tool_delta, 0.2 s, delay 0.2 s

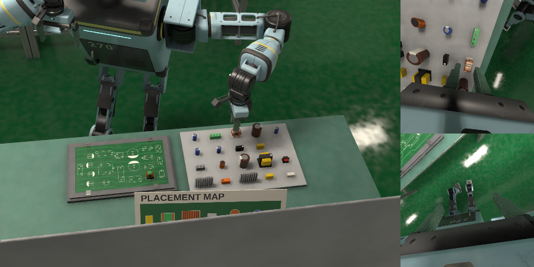R -409 1118 1334, 0 100 0, -98 0 19, 110. L 198 1330 1177, 0 100 0, -15 0 99, 30. Base. Camera 2267, 4 76 65, 100 -6 0

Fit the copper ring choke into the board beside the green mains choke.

R501500500 L488505512500499500500 B500500500
